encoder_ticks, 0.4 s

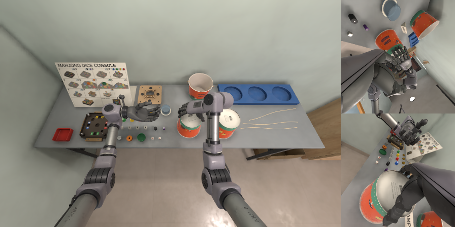R joints 29 -8 91 29 -105 -61, 544 -116 939, 0 0 -100, 26 97 0, 96, tips 15 -21 119, 27 114 118, 5 115 119, -17 112 118, -41 107 100. L joints 28 8 54 -84 95 -98, 550 82 1058, 0 -80 60, 0 60 80, 44, tips 15 -17 124, 23 -76 126, 5 -77 125, -13 -77 122, -34 -77 109. Torso joints 502. Base. Head 0 62. Camera 224 0 1596, 47 0 -88, 0 -100 0
2374,1955,3083,2374,851,1358,96,15,-21,119,27,114,118,5,115,119,-17,112,118,-41,107,100,2364,2140,2659,1097,3124,932,44,15,-17,124,23,-76,126,5,-77,125,-13,-77,122,-34,-77,109,502,0,0,2048,2049,2754

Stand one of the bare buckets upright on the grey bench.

2381,1954,3096,2376,835,1368,96,14,-17,120,28,112,119,4,111,121,-17,112,119,-41,107,100,2364,2140,2658,1097,3124,932,44,15,-17,124,23,-76,126,5,-77,125,-14,-77,122,-35,-78,109,502,0,0,2048,2049,2754
